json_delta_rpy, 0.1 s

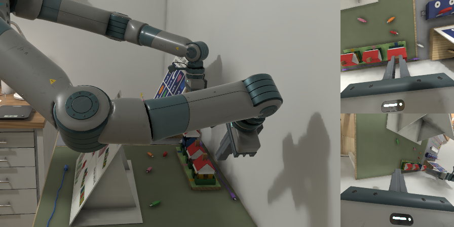R 691 -317 1021, -5 65 -76, -5 76 65, 0. L 731 206 938, 0 0 -100, 2 100 0, 13. Base. Camera 393 -1230 1412, 17 94 -29, 99 -16 5

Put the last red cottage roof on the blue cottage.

{"left": {"position": {"x": 0.1, "y": 0.0, "z": -1.0}, "grip": 0.07}}
